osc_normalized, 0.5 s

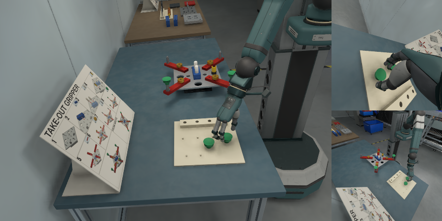R 542 -450 51, 0 0 -100, 71 -70 0, 57, tips 15 11 125, 24 82 125, 6 83 125. Base. Camera 1185 -547 642, -79 -14 -59, -9 99 -11

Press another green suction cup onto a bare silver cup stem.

[0.000, 0.001, -0.076, 0.000, 0.000, 0.000, 0.14, 0.007, 0.060, -0.006, 0.000, -0.042, 0.000, 0.000, -0.035, -0.006, 0.000, 0.000, 0.000]
